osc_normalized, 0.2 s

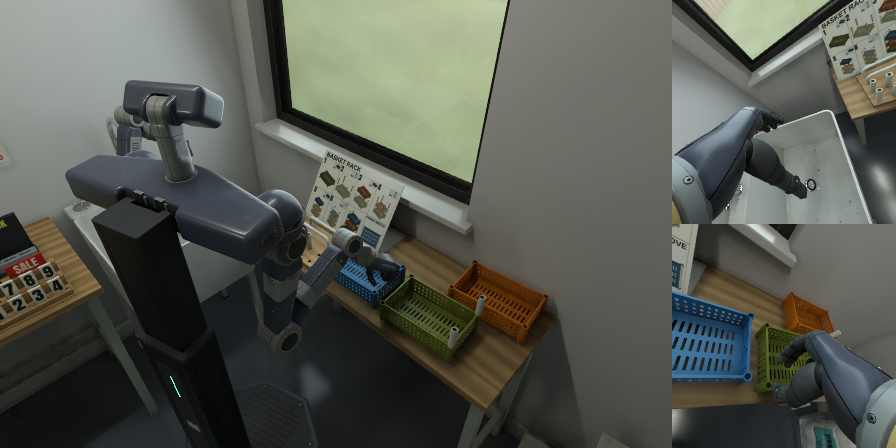R 379 -343 166, 1 -1 -100, 75 -66 2, 31, tips 14 24 124, 23 69 125, 7 70 125, -10 41 66, -21 39 59. L 380 444 400, 0 0 -100, -100 0 0, 96, tips 15 12 123, 21 -106 124, 4 -106 125, -13 -107 122, -28 -104 102. Base. Camera -513 -695 1138, 68 39 -62, 48 -88 -3

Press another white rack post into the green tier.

[0.073, 0.279, -0.034, 0.003, 0.006, -0.023, 0.37, 0.000, 0.000, 0.000, 0.000, 0.000, 0.000, 0.000, 0.000, 0.000, 0.000, 0.000, 0.000, 0.000, 0.000, 0.000, 0.000, 0.000, 0.000, 0.000, 0.000, 0.000, -1.00, 0.000, 0.000, 0.000, 0.000, 0.000, 0.000, 0.000, 0.000, 0.000, 0.000, 0.000, 0.000, 0.000, 0.000, 0.000, 0.000, 0.000, 0.000]
